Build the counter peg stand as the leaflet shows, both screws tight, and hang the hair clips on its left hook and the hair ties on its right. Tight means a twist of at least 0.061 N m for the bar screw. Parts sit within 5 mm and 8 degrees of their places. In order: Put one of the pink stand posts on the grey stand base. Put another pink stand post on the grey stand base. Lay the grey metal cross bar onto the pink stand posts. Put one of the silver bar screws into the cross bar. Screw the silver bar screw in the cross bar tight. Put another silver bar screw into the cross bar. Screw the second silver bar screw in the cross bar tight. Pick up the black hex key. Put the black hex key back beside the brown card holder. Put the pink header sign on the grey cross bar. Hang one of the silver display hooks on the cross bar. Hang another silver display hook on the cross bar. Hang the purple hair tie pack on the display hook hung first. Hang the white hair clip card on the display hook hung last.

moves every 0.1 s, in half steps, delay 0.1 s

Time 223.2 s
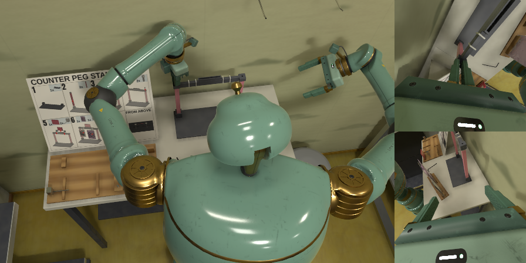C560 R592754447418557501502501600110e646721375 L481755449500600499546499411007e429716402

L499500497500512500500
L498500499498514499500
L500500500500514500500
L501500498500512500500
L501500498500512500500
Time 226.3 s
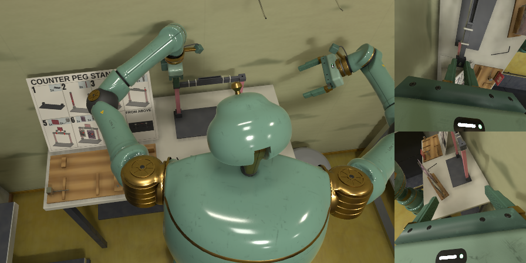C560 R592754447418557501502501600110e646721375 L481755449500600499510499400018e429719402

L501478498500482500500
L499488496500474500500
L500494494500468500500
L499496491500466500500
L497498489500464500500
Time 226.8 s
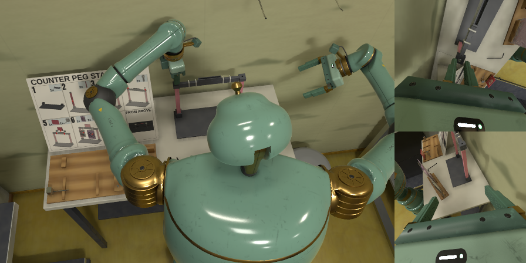C560 R592754447418557501502501600110e646721375 L481750449500600500529499404018e428715402

L496498486500464500500
L495498482500464500500
L496498480500464500500
L494498479500464500500
L493500477500464500500
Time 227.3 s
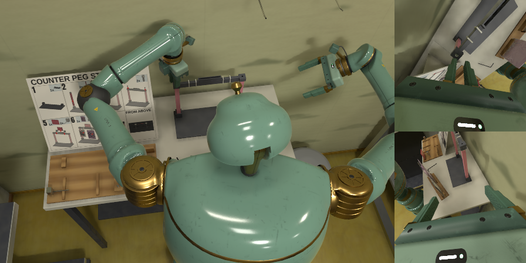C560 R592754447418557501502501600110e646721375 L480750445500600500559500419018e425712400

L493500475500464500500
L493498475500464500500
L493498475498464499500
L494498473498464499500
L491498474500464500500
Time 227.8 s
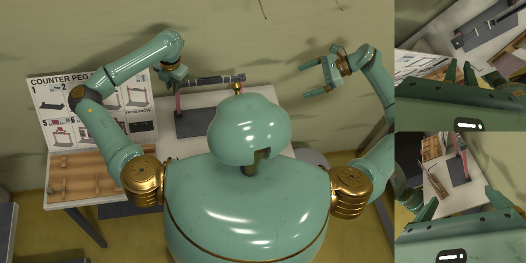C560 R592754447418557501502501600110e646721375 L478750438501600500583500444018e420709397

L489500474500464500500
L489502476500464500500
L487504475500464500500
L483510474498464499500
L482514471498464499500
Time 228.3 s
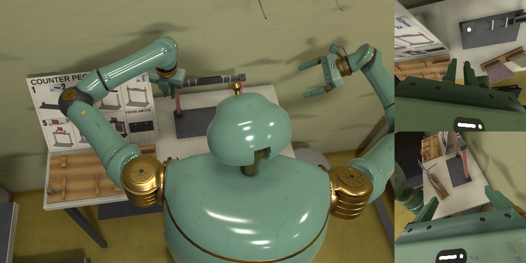C560 R592754447418557501502501600110e646721375 L475751432501600501597500476018e414706393

L477518472500464500500
L474522471500466500500
L472528468500466500500
L470530468500464500500
L468530469500464500500
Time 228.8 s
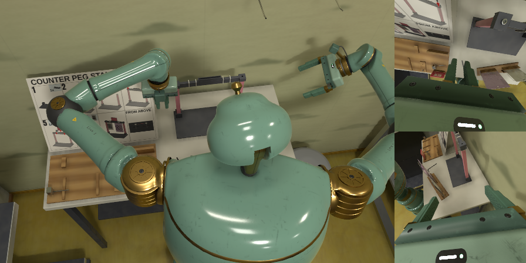C560 R592754447418557501502501600110e646721375 L469757424501600501600499509018e407707385

L467532466498464499500
L467534466498464499500
L467534466500464500500
L467536464500464500500
L466536462500464500500
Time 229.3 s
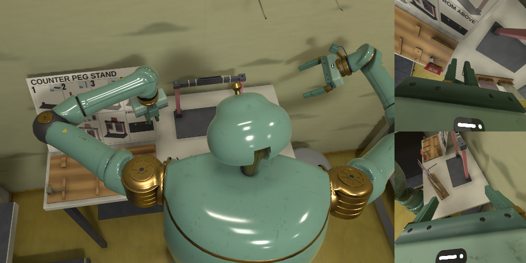C560 R592754447418557501502501600110e646721375 L459766415501600501590499543018e399710375

L466534462500464500500
L467532464500464500500
L469530465500464500500
L468528463498464499500
L466524462497464501500
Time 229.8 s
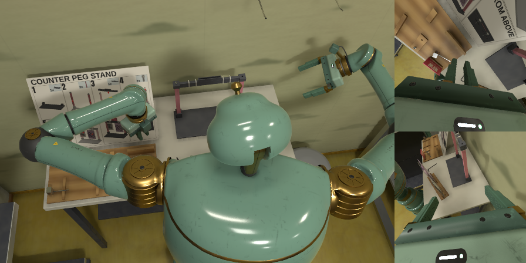C560 R592754447418557501502501600110e646721375 L450775405501600501571499571018e393711362

L466524462499464502500
L468524463500464500500
L466524462500464500500
L464524461500464500500
L465526459500464500500
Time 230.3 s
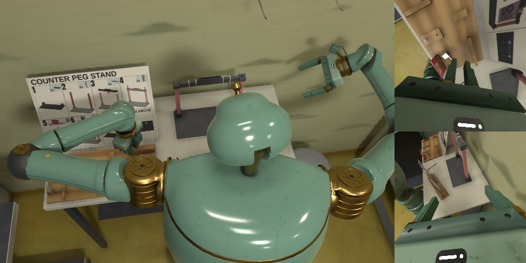C560 R592754447418557501502501600110e646721375 L441782395500600500543499591018e389709348

L466528456500464500500
L466530454500464500500
L467534452500464500500
L469536451500466500500
L474538450500472500500
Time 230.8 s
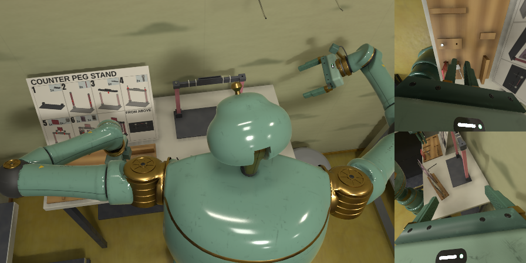C560 R592754447418557501502501600110e646721375 L432790383500600501509499600018e388704335

L480538452500476500500
L485532462500482500500
L490522472500490500500
L496512486500496500500
hold
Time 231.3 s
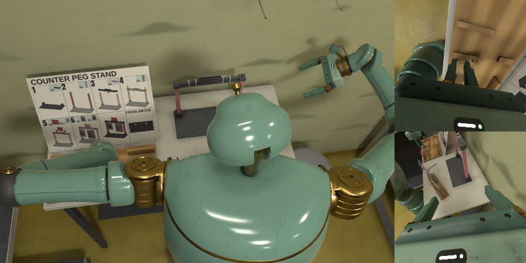C560 R592754447418557501502501600110e646721375 L427800372500600501489499599018e388701329

hold
L500498500
hold
L501500498
L501502498499498502500
L501504498
L501506498
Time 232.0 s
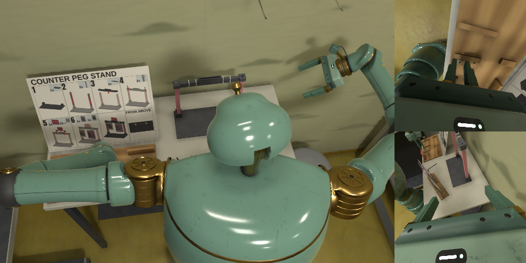C560 R592754447418557501502501600110e646721375 L427800371500600501488499599018e388702329

L501508498
L501508498
L501508498
L500508500
L500506500
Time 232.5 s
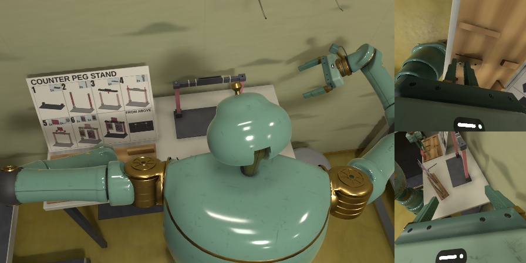C560 R592754447418557501502501600110e646721375 L427802371500600500488500599018e388703331

hold
hold
hold
L500500500500500500482
hold
hold
